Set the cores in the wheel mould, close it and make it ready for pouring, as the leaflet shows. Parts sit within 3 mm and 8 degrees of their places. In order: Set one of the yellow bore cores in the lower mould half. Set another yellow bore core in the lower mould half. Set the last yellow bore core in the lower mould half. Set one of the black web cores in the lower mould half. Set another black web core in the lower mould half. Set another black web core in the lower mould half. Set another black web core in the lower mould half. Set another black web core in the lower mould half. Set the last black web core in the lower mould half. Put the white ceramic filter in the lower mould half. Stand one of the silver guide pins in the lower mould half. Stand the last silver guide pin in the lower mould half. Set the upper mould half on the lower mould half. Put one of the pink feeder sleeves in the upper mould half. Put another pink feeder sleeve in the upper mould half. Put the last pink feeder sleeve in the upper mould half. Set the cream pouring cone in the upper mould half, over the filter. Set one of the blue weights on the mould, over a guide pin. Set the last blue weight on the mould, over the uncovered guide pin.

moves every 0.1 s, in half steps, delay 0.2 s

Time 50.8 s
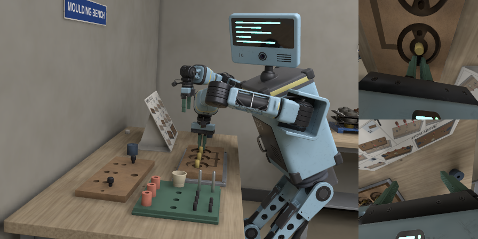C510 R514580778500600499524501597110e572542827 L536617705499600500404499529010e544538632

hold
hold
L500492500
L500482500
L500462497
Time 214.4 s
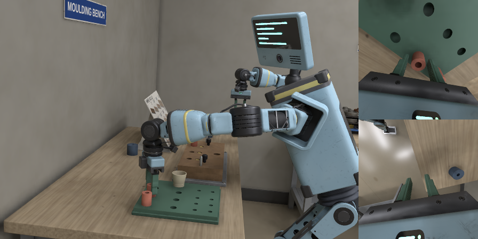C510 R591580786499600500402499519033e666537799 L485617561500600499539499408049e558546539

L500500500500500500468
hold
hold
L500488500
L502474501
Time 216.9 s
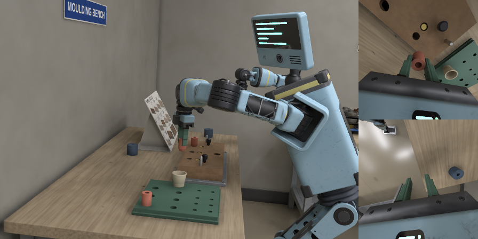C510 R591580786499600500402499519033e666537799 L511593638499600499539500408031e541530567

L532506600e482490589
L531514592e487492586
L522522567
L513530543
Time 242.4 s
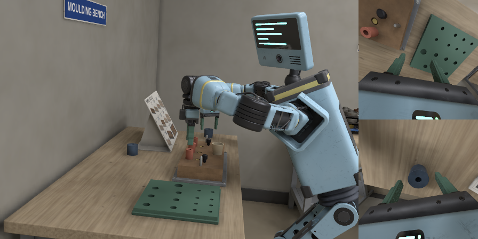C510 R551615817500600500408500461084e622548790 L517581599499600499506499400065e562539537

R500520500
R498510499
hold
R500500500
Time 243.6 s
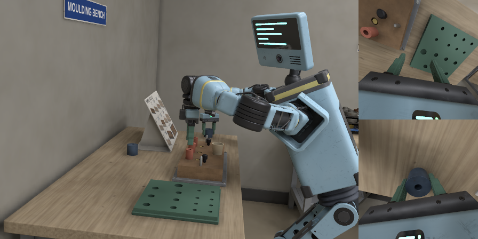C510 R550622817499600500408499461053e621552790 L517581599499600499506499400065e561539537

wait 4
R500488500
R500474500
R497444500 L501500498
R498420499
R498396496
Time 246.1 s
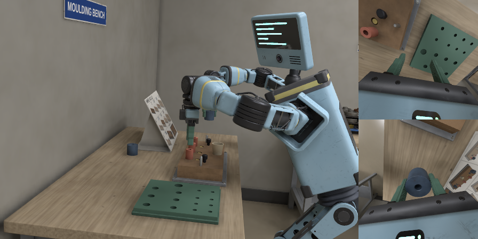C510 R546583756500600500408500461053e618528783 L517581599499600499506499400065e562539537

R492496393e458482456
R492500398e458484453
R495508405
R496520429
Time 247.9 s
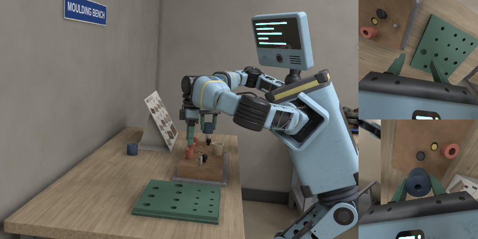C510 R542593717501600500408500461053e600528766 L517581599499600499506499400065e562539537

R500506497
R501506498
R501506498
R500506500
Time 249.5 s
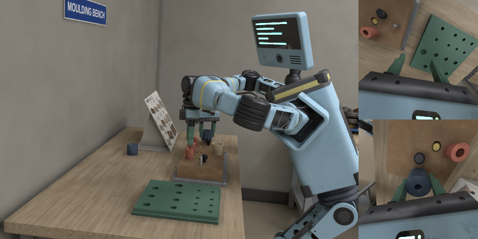C510 R541602717501600500408501461053e598533766 L517581599500600499506499400065e562539537

R502506501
R502506501
R500504500
R500504500
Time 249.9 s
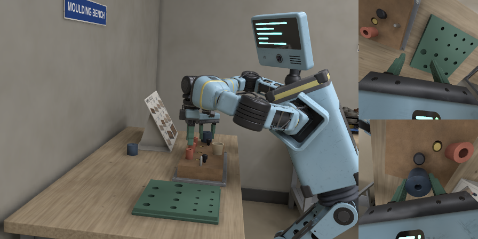C510 R541605717501600500408501461053e598534766 L517581599500600499506499400065e562539537

R500502500
hold
hold
R500496500500500500500
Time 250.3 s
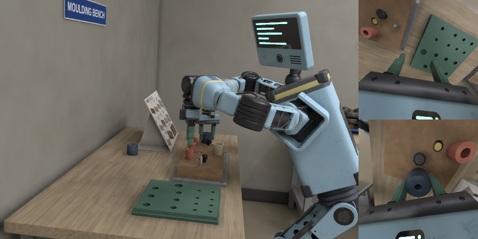C510 R541606717500600500408500461053e598534767 L517581599499600499506499400065e562538537

hold
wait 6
R500500500500500500514
R500500500500500500510
hold
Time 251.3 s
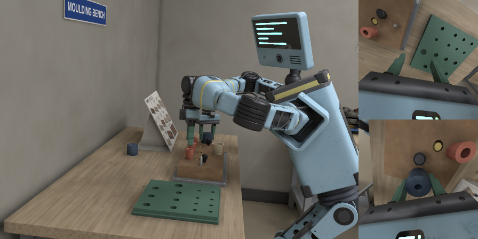C510 R541606717500600499408500461053e598534767 L517581599499600499506499400065e562539537

hold
R500498500
R501492498
R501482498
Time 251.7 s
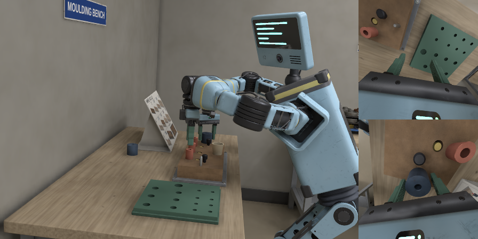C510 R541605717500600499408500461063e598534767 L517581599499600499506499400065e562539537

R500468500
R502454501
R502442501
R500432500500500500521
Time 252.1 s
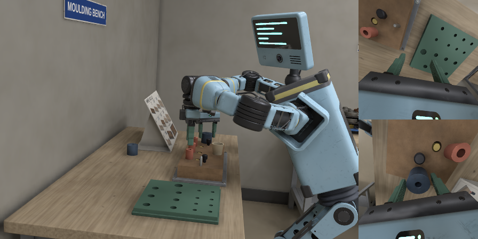C510 R541600717500600499408500461063e599531767 L517581599500600499506499400065e562539537

R499414502
R500400500
R502392501
R502394504501498498500
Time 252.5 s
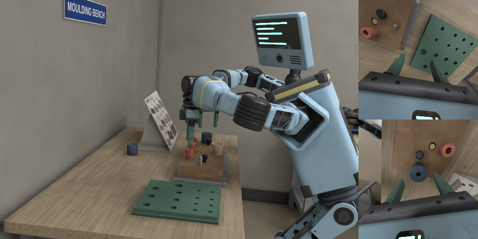C510 R542586717500600499408500461081e601526766 L517581599500600499506499400065e562539537

R503398515501490498500
R505410526500482497500e518464493
R508432539500474497500
R512456547500470497500
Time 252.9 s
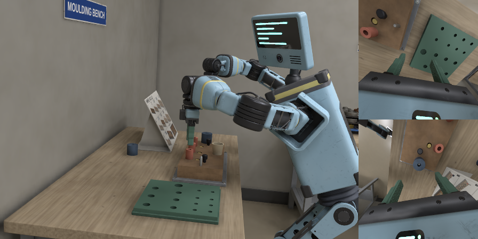C510 R542564718500600500409500458084e604517764 L517581599499600499506499400065e562539537

R513478553500466497500
R511492554501464496500
R510500556501464496500
R510500556500464497500
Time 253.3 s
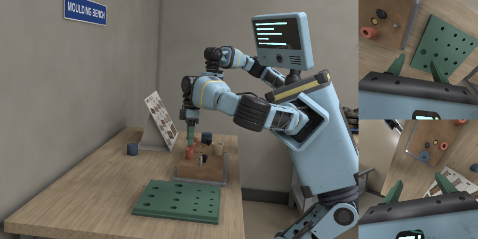C510 R545553727502600500421502439084e608514767 L517581599499600499506499400065e562539537

R513500555500464497500
R513500555501464496500
R511500554501464496500
R511502554500464497500
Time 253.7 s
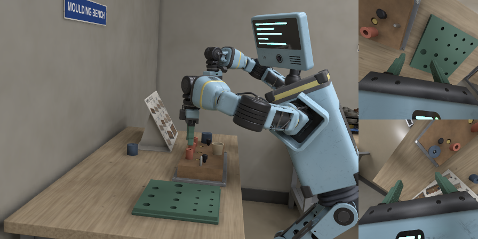C510 R547553740505600501440503420084e612517773 L517581599499600499506499400065e562539537

R511502554500464497500e522496517
R512500557501464496500e524486511
R510498556501464496500
R511500554500464497500
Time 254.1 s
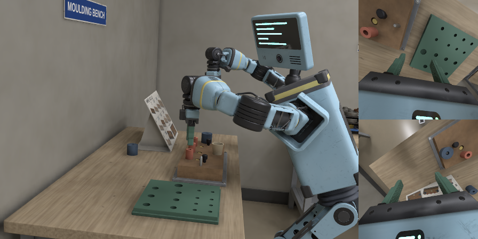C510 R550553752507600503465505407084e616518777 L517581599499600499506499400065e562539537

R511500554500464497500
R513500555500464497500e519496512
R512500557501464496500e520490507
R511498554500464497500e516496509
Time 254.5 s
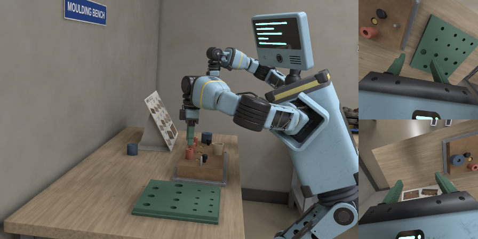C510 R552553764508600505491506401084e620519780 L517581599500600499506499400065e562539537

R511500554500464497500
R510502556500464497500
R510502556501464496500
R510500556501464496500
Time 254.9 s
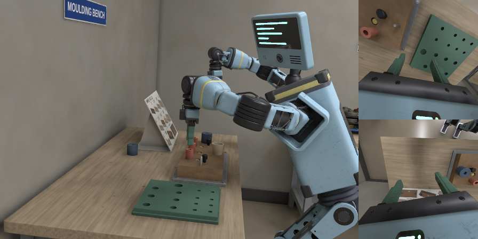C510 R555553776509599508518506402084e624518782 L517581599499600499506499400065e562538537

R511498554500464497500
R512500557500464497500
R512500557501464496500
R511500554501464496500
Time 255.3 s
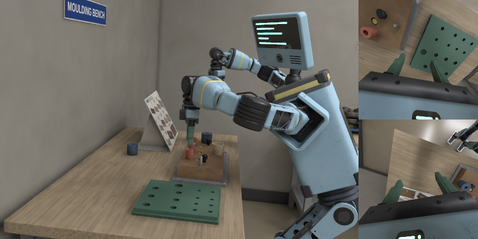C510 R557553788509599510544505411084e626520785 L517581599499600499506499400065e562538537

R511500554500464497500
R510500556500464497500
R510500556500464497500
R510502553501464496500
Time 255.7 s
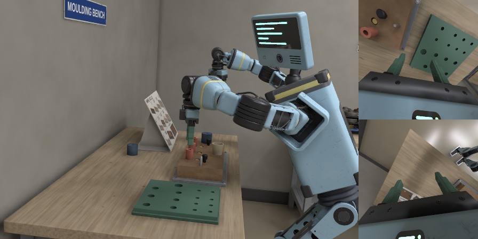C510 R559553800508599513567504426084e628522787 L517581599499600499506499400065e562538537

R508502549500468497500
R508500542500472497500
R505498529501480498500
R502498517501490498500
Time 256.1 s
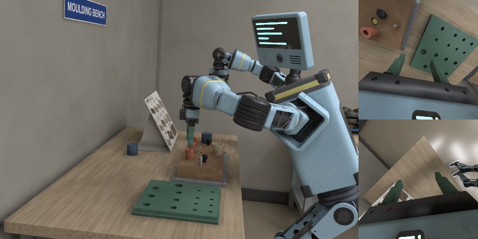C510 R561553811507599515584502445084e629523788 L517581599499600499506499400065e562538537

R501500508500496500500
hold
R500500500
hold
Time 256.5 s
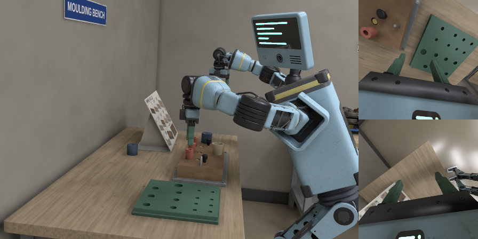C510 R562553816507599516589501454084e629523788 L517581599499600499506499400065e562538537

hold
hold
B501501502
B502505507
B504511515
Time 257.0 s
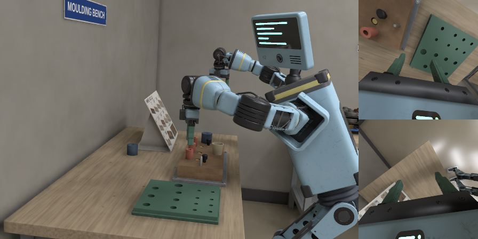C510 R562553816506599516589501454084e629523788 L517581599499600499506499400065e562538537

B507517522
B509521529
B510526535
B512529540
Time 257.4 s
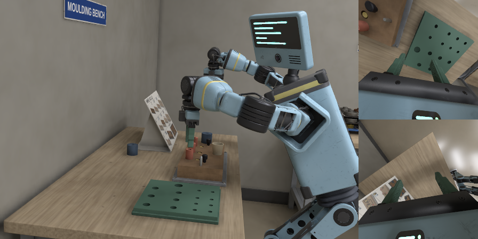C510 R550553807506599516591502459084e621523783 L516581588499600499511499401065e563538531

B513532544
B514535547
B514537549
B514537550
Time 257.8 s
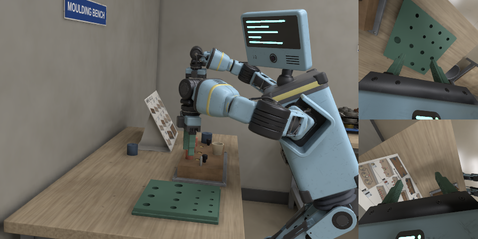C510 R522553783504599516595501470084e597523769 L515581562500600499523499403065e569538511

B514537551
B514536550
B513535547
B513533543
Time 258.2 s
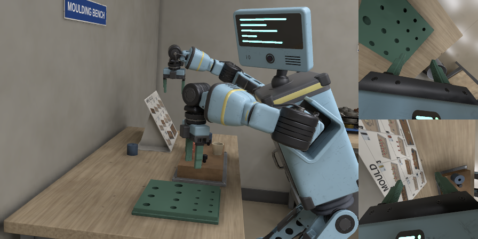C510 R492553748501599517599501485084e568523746 L519581528500600499538499407065e580538487

B512530540
B510525535
B508520529
B506516522
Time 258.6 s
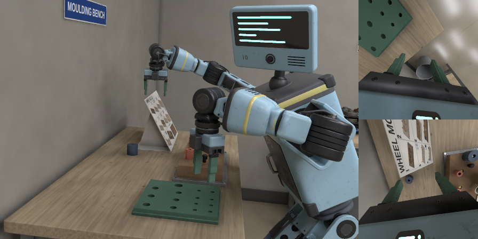C510 R472553715499599517600501498084e546523722 L526582501500600499549499413065e593538467

B505511515
B503506508
hold
hold
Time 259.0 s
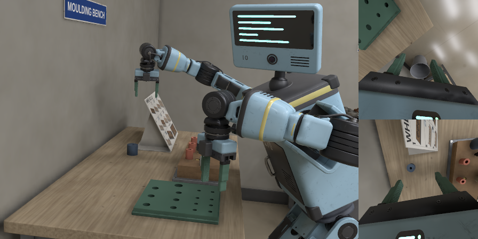C510 R464552700498599517600501504084e536523709 L531582489500600499554499416065e600538458

hold
hold
hold
R492500501500496500500
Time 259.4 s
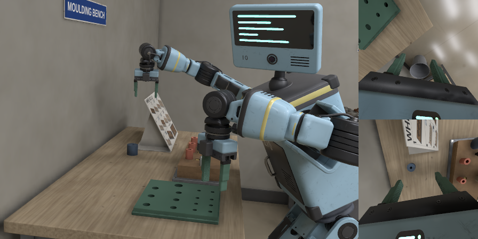C510 R464553700498599517600501504084e536523708 L531581489500600499554499416065e601538457

R479504504500492500500
R462514506501486498500
R447528507503480500500
R447556507503480500500
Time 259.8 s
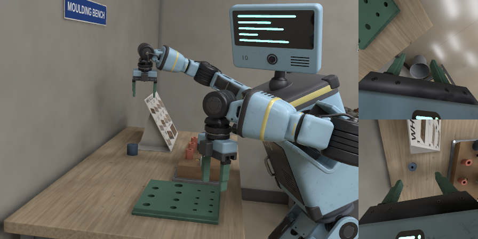C510 R461553700497599517600501508084e534523707 L531581489500600499554499416065e601538457

R455580506503482500500
R471594505503488500500
R485598503502494501500
R496602502
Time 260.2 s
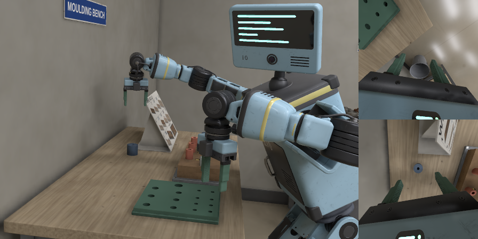C510 R450567702496598518598500522084e528529699 L531581489500600499554499416065e601538457

R500602500
R500602500
R502598501
R502590501
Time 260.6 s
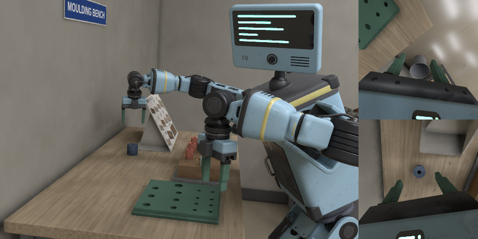C510 R449589702495598519597500523084e527539703 L531581489500600499554499416065e601538457

R500576500
R500552500
R500532500
R500514500
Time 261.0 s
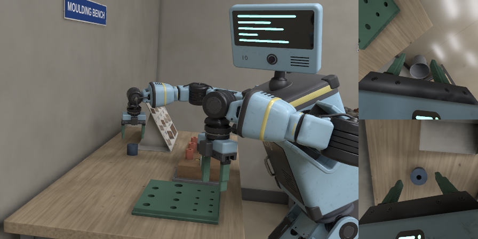C510 R449607702495598519597500523084e527547705 L531581489500600499554499416065e601538457

hold
hold
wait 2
R500512500
R501526498
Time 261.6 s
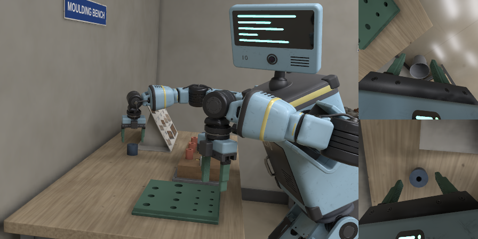C510 R449610702495598519597500523084e527549705 L531581489500600499554499416065e601538457

R501538498
R498544499
R500540500
R500530500
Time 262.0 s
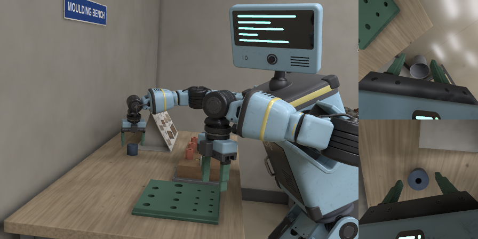C510 R449616702495598519597500523084e527551705 L531581489500600499554499416065e601538457

R500516500
hold
hold
R500500500500500500460
